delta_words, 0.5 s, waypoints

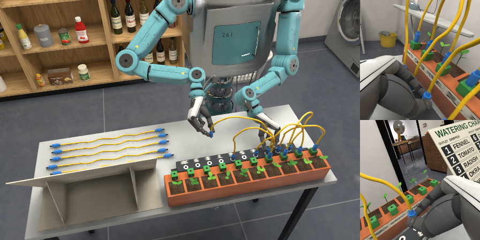R 98 852 748, 56 57 -60, -72 -2 -70, 1, tips 18 35 124, 16 58 125, 6 45 62. L 331 932 733, -11 60 -79, -99 -6 9, 2, tips 15 -34 124, 16 -57 125, 6 -45 63. Base. Camera 987, -1 72 69, 100 1 0

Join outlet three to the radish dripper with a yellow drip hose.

R right 0 close 1t503536481i508466480m500500500 L right 1 down 8 away 1 close 2t505462480i508536478m500500500 B499500500
